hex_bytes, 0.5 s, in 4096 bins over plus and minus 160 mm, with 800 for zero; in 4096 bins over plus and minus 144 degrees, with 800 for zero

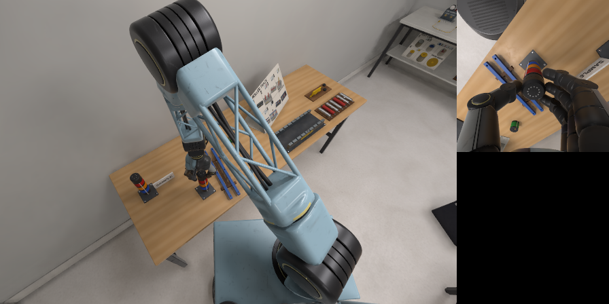R -134 903 472, 0 100 0, -98 0 18, 43, tips 0 -33 175, 30 26 177, 0 34 178, -30 26 177. Base. Camera 1893, 0 83 56, 100 0 0

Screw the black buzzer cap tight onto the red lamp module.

7EA8118038017FFB5FD048008108038008008008008008008007F28017FE800801
